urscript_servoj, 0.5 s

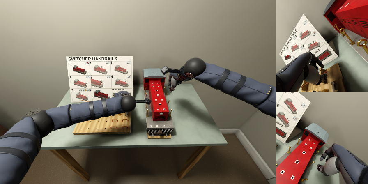R joints 81 46 -77 100 -126 72 -123, 625 -191 974, 5 5 -100, 100 0 5, 4, tips 15 32 125, 16 60 125, 6 43 74, -10 40 66, -21 39 59. L joints 69 21 -87 94 17 -89 82, 623 73 861, 24 19 -95, -95 -15 -27, 10, tips 15 -29 125, 15 -64 125, 6 -43 75, -10 -40 66, -21 -39 60. Torso joints 654. Base. Camera 135 -2 1374, 76 -2 -65, -2 -100 0
servoj([1.4215, 0.8092, -1.3451, 1.7531, -2.1940, 1.2520, -2.1450]) # right
rq_move(243) # right
set_thumb([0.015, 0.032, 0.125]) # right
set_index([0.016, 0.060, 0.125]) # right
set_middle([0.006, 0.043, 0.074]) # right
set_ring([-0.010, 0.040, 0.066]) # right
set_little([-0.021, 0.039, 0.059]) # right
servoj([1.2036, 0.3663, -1.5106, 1.6430, 0.2903, -1.5515, 1.4320]) # left
rq_move(229) # left
set_thumb([0.015, -0.029, 0.125]) # left
set_index([0.015, -0.064, 0.125]) # left
set_middle([0.006, -0.043, 0.075]) # left
set_ring([-0.010, -0.040, 0.066]) # left
set_little([-0.021, -0.039, 0.060]) # left
set_torso([0.654])
set_base([0.000, 0.000, 0.0000])

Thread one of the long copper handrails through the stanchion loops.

set_thumb([0.015, 0.032, 0.124]) # right
set_index([0.015, 0.060, 0.125]) # right
set_middle([0.006, 0.044, 0.074]) # right
set_ring([-0.010, 0.040, 0.067]) # right
servoj([1.1796, 0.3890, -1.4938, 1.6436, 0.2977, -1.4969, 1.4408]) # left
rq_move(230) # left
set_index([0.015, -0.064, 0.126]) # left
set_ring([-0.010, -0.040, 0.065]) # left
set_little([-0.022, -0.039, 0.060]) # left
set_base([0.000, 0.000, -0.0001])
